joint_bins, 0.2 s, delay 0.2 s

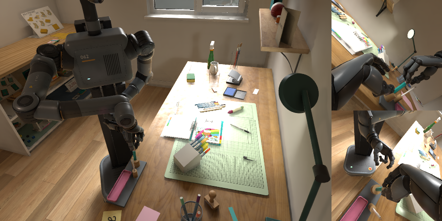R joints 68 32 -77 107 87 -75 -60, 414 55 136, 27 -16 -95, -79 54 -31, 5, tips 17 36 123, 24 57 124, 6 58 125, -13 42 57. L joints -33 9 -59 105 68 82 11, 313 68 90, 100 -10 0, -10 -100 -1, 40, tips 17 -19 123, 26 -75 125, 6 -75 124, -13 -40 67. Torso joints 688. Base. Camera 1155 16 863, -78 22 -59, 30 95 -5

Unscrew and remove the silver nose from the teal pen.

137 121 120 126 130 108 50 0 128 128 128 128 128 128 128 128 128 128 128 128 128 128 128 128 128 128 128 105 128 128 128 128 128 128 128 128 128 128 128 128 128 128 128 128
